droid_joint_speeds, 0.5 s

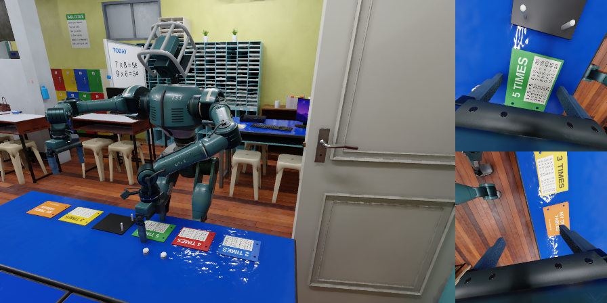R joints 81 62 -81 110 -93 93 -45, 427 -288 161, 0 0 -100, 100 5 0, 110. L joints 81 31 -105 83 84 -70 -33, 501 153 12, 0 0 -100, -100 -4 0, 110. Torso joints 353. Base. Camera 1062 596 540, -90 -28 -33, -30 95 1

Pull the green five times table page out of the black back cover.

[0.00, 0.00, 0.00, 0.00, 0.00, 0.00, 0.00, 0.00, 0.17, 0.06, 0.00, 0.13, 0.10, -0.10, 0.03, 0.00, -0.002, 0.000, 0.000, 0.000]
